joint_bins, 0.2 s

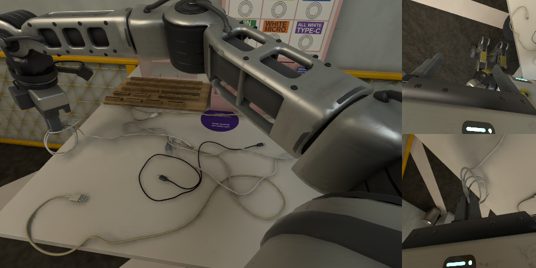R joints 99 8 -100 55 -78 73 125, 594 -11 72, 18 18 -97, -96 -18 -21, 6. L joints 19 146 15 91 152 -115 14, 233 330 412, 0 0 -100, 0 -100 0, 110. Torso joints 233. Base. Head -40 42. Camera 104 -54 363, 57 -48 -67, -64 -77 0

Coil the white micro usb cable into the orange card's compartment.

115 100 122 97 122 135 74 3 128 128 128 128 128 128 128 255 128 128 128 128 128 128
